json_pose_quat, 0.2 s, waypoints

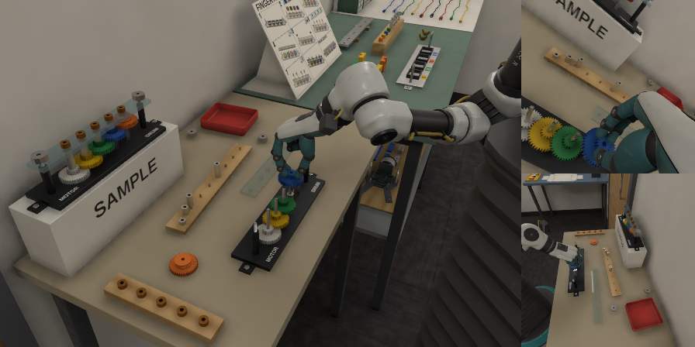R 343 -359 96, 4 1 -100, 71 -70 2, 10, tips 16 34 125, 25 58 125, 7 60 125, -10 43 56, -22 41 51. Base. Camera 605 302 608, -23 -77 -59, -96 28 0
{"arm": {"position": [0.343, -0.359, 0.096], "rotation": [0.005, 0.922, 0.387, 0.020], "gripper": 0.010, "thumb": [0.016, 0.034, 0.125], "index": [0.025, 0.058, 0.125], "middle": [0.007, 0.060, 0.125], "ring": [-0.010, 0.043, 0.056], "little": [-0.022, 0.041, 0.051]}, "base": [0.000, 0.000, 0.000]}

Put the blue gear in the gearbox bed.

{"arm": {"position": [0.343, -0.359, 0.092], "rotation": [0.005, 0.922, 0.386, 0.020], "gripper": 0.000, "thumb": [0.017, 0.044, 0.122], "index": [0.023, 0.053, 0.123], "middle": [0.006, 0.056, 0.123], "ring": [-0.011, 0.044, 0.055], "little": [-0.021, 0.041, 0.051]}, "base": [0.000, 0.001, 0.001]}
